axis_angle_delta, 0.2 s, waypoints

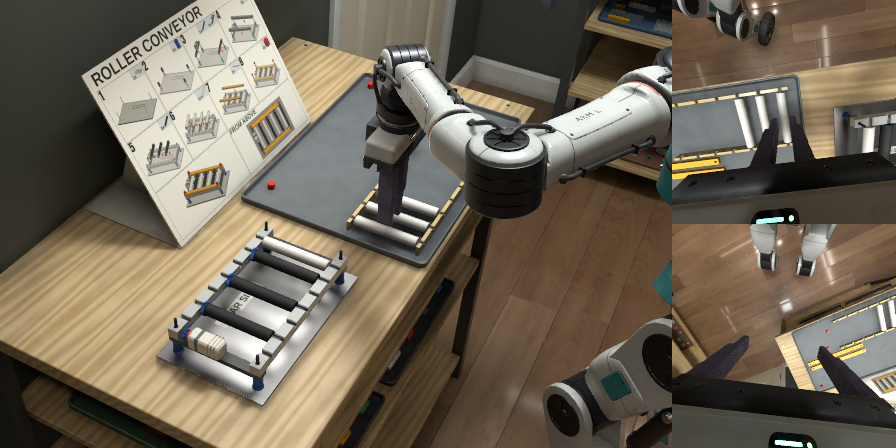R 439 33 1103, 0 0 -100, 0 100 0, 128. L 314 483 878, 0 0 -100, -53 85 0, 21. Base. Camera -530 1118 1732, 65 -41 -64, -51 -86 4

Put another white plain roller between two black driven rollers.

left position: 0.0 0.0 -1.2; rotation: -0.09 -1.00 -0.02 0.1; gripper: 3.0
base: 0.0 0.0 0.0
